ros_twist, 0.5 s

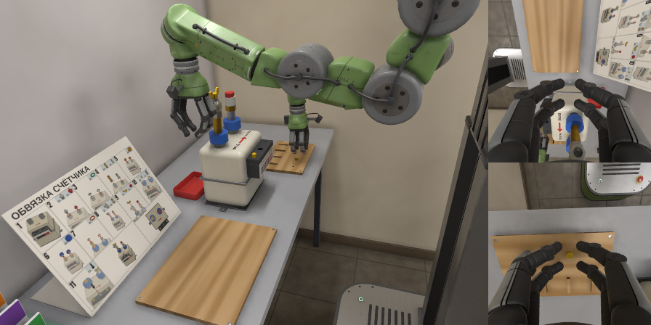R 428 -333 765, -7 0 -100, 0 100 0, 21, tips 18 -18 147, 18 18 147, -18 19 147, -18 -18 147. L 592 153 1031, 0 1 -100, 100 -1 0, 15, tips 19 15 147, 18 -15 146, -18 -15 146, -18 15 147. Base. Camera 147 891 1370, 35 -81 -46, -93 -36 -7

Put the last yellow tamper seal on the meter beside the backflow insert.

right_twist: {linear: {x: -0.003, y: -0.002, z: -0.056}, angular: {x: 0.00, y: -0.01, z: 0.02}}
right_gripper: {position: 0.021}
right_thumb: {thumb_x: 0.000, thumb_y: 0.000, thumb_z: 0.000}
right_index: {index_x: 0.000, index_y: 0.000, index_z: 0.000}
right_middle: {middle_x: 0.000, middle_y: 0.000, middle_z: 0.000}
right_ring: {ring_x: 0.000, ring_y: 0.000, ring_z: 0.000}
left_twist: {linear: {x: 0.000, y: 0.000, z: 0.000}, angular: {x: 0.00, y: 0.00, z: 0.00}}
left_gripper: {position: 0.015}
left_thumb: {thumb_x: 0.000, thumb_y: 0.000, thumb_z: 0.000}
left_index: {index_x: 0.000, index_y: 0.000, index_z: 0.000}
left_middle: {middle_x: 0.000, middle_y: 0.000, middle_z: 0.000}
left_ring: {ring_x: 0.000, ring_y: 0.000, ring_z: 0.000}
cmd_vel: {linear: {x: 0.000, y: 0.000}, angular: {z: 0.000}}
